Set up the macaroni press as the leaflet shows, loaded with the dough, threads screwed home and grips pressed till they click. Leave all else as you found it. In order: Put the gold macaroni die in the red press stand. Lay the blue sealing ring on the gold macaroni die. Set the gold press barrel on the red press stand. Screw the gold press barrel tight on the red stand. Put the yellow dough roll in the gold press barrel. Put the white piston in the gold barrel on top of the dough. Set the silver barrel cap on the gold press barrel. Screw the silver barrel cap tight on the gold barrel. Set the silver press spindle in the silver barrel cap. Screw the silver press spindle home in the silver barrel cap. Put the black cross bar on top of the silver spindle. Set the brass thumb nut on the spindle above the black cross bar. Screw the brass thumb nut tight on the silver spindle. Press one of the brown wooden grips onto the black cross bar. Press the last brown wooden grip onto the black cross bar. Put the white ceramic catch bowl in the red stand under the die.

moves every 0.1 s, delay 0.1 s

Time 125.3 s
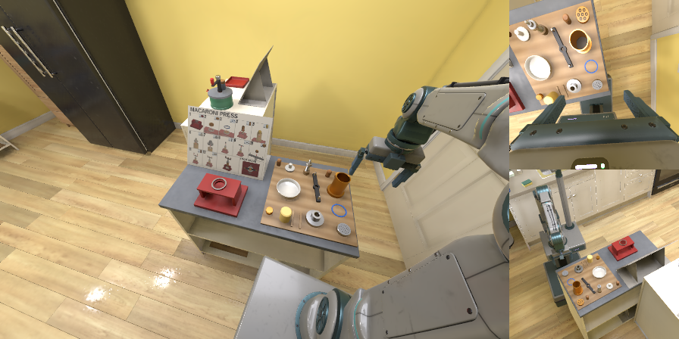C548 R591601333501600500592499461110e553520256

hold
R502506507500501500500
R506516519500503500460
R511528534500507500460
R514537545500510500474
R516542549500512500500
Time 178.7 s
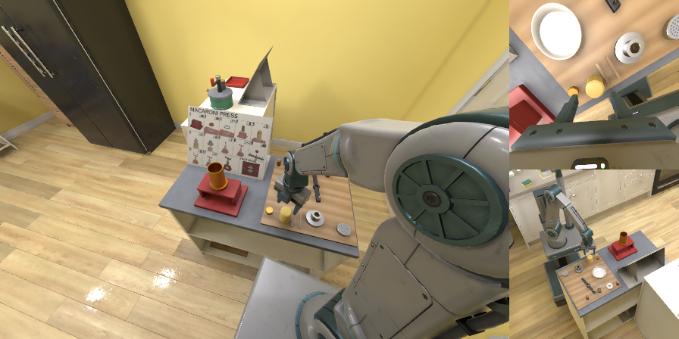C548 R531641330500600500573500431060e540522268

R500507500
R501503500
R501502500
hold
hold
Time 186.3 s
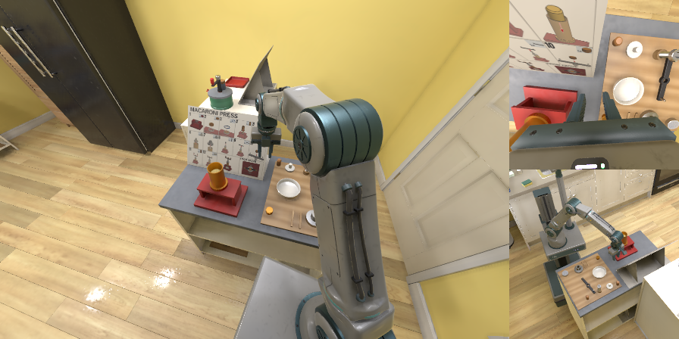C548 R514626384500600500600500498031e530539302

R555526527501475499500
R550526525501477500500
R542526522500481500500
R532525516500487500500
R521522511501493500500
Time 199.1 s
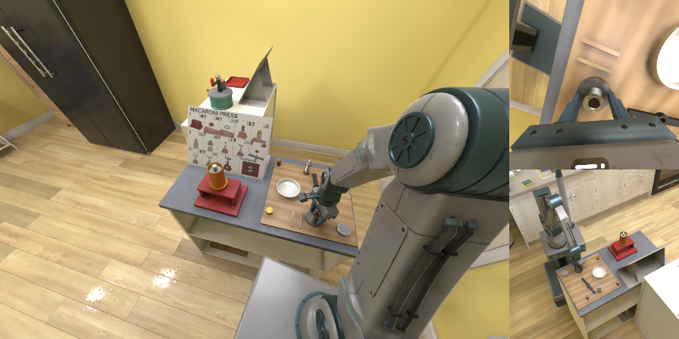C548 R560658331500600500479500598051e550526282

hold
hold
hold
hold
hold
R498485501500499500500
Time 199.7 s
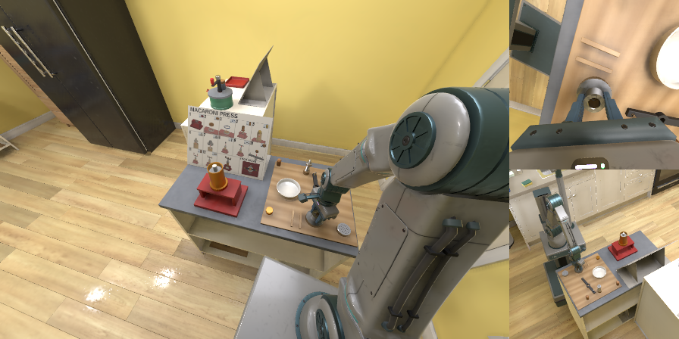C548 R560658331500600501479499598034e551526282

R493469503500498500500
R479457505500495500500
R465453508500490500500
R455455512500484500500
R451459514500480500500
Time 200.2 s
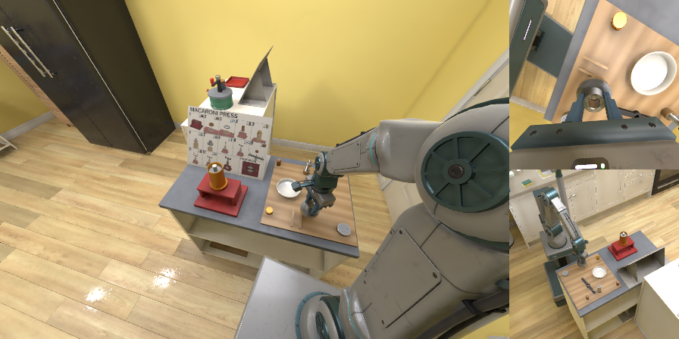C548 R550640333500600501469499595034e548522269

R447463516500478500500
R445465517500477501500
R444467517500477501500
R444470518500477500500
R442472518500477500500
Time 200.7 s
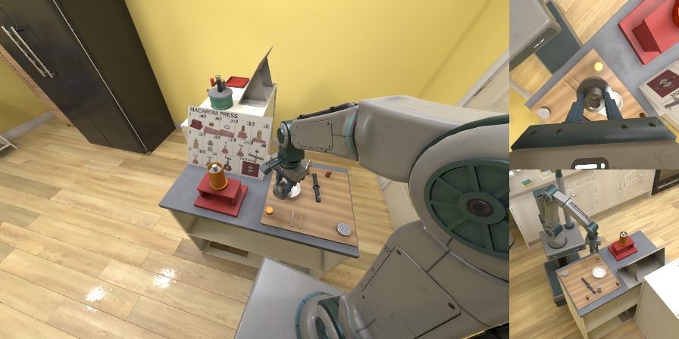C548 R521622341500600500434499575034e544521265

R441473518500477501500
R440474518500478501500
R439475517500478500500
R438476517500477500500e476512528
R439477518500478501500e473515529
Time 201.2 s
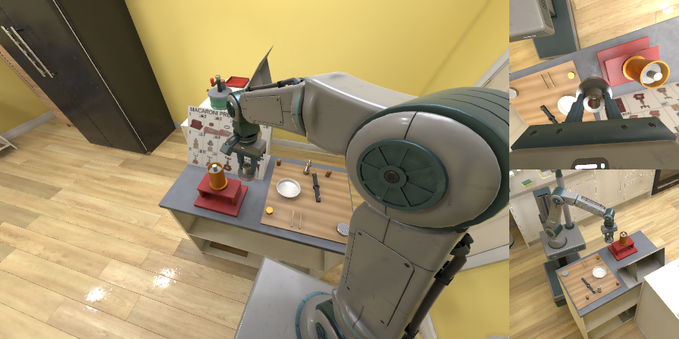C548 R489608350500600500409500541034e537524277

R442479517500481501500
R448483515500485500500
R460492511500490500500
R474501507501495501500
R489509504501498501500
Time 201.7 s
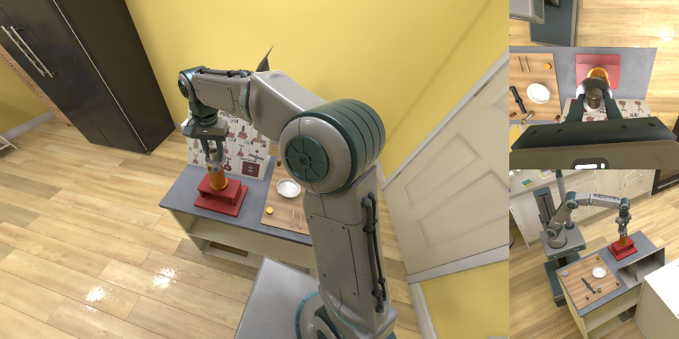C548 R463601357500600499401500515034e523534291

R497512501
R501511500
R501507500
R501503500
hold
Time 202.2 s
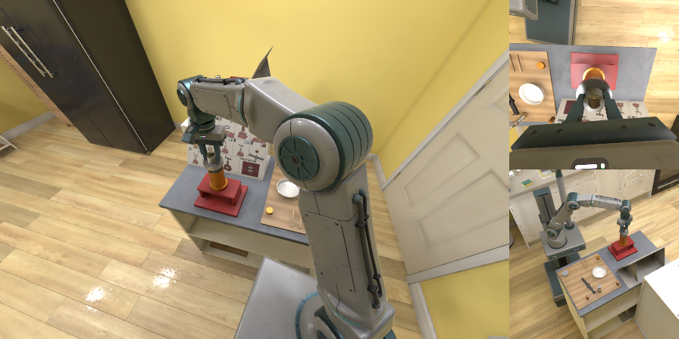C548 R461606358499600500401499514034e521535293

hold
R501499499
hold
hold
R500499500
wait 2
R500500500
R500502500
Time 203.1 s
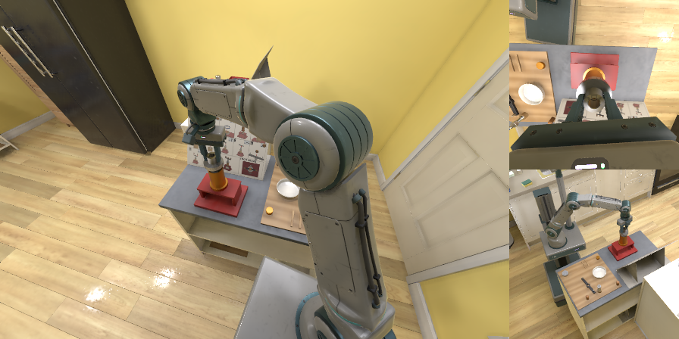C548 R461606358499600500401499514034e521535293

R500504500
R501504500
R501504500
R501505500
R500505499
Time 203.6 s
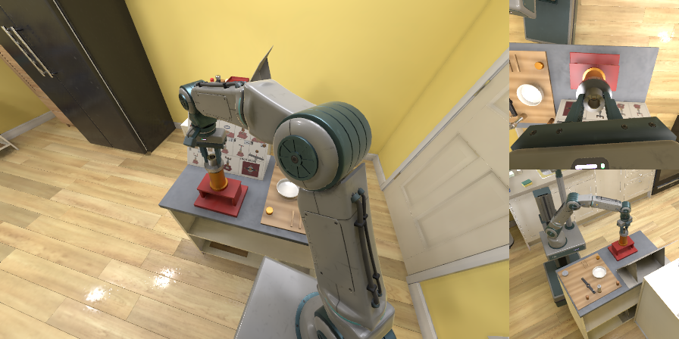C548 R461609358499600500401499514034e521536293

R500505499
R500504500
R500504500
R500503500
R500501500
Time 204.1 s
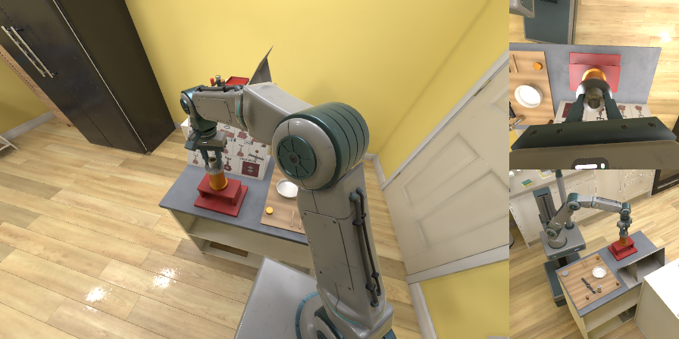C548 R461612358500600500401500514034e521536294

hold
hold
R500500501500523500500
R500500501500546500500
R500501501500557500500
R500501500500558500500
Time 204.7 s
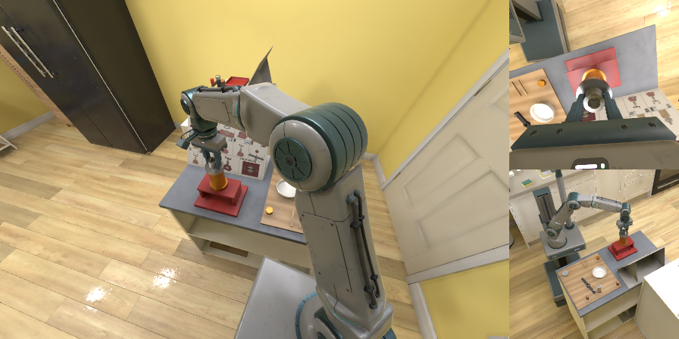C548 R461612358499600500415500553034e520536293

R500501501500558500500e489499492
R500501501500558500500
R500501501500558500500
R500501500500558500500
R500501500500558500500
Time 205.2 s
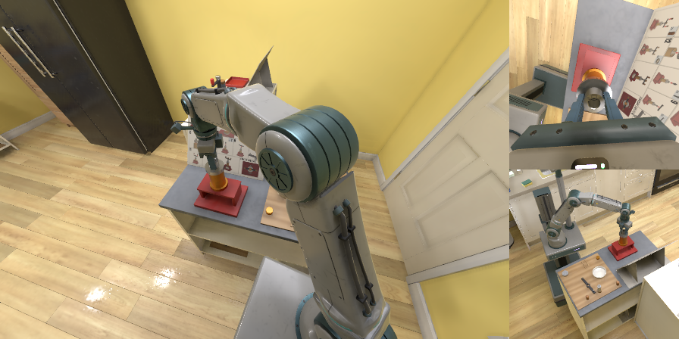C548 R462612359500600500504500600034e515536290

R500501500500558500500
R500501500500558500500
R500501500500558500500e489502492
R500501500500557500500
R500501501500557500500
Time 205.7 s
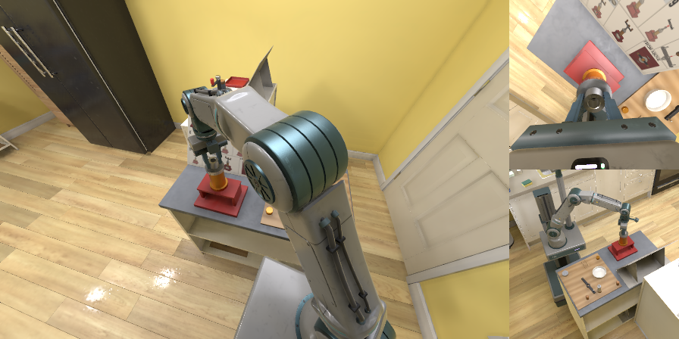C548 R464612358500600500589500546034e511536286

R501501501500557500500
R501501501500558500500
R501501501500558500500
R501501500500558500500
R501501500500557500500e487504493
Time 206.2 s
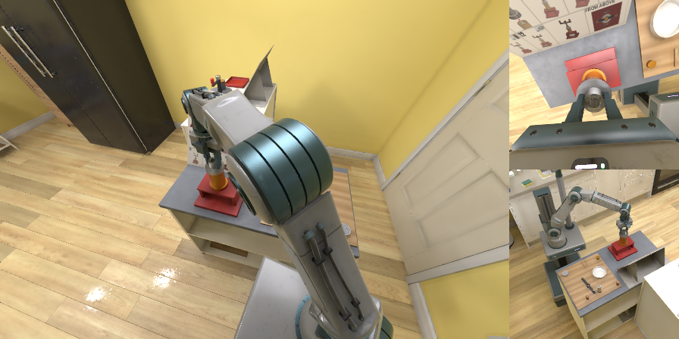C548 R464612357501600500584500447034e506536283

R501501500500557500500
R501501500500558500500
R501501500500554500500
R501501500500534500500
R501501500500513500500
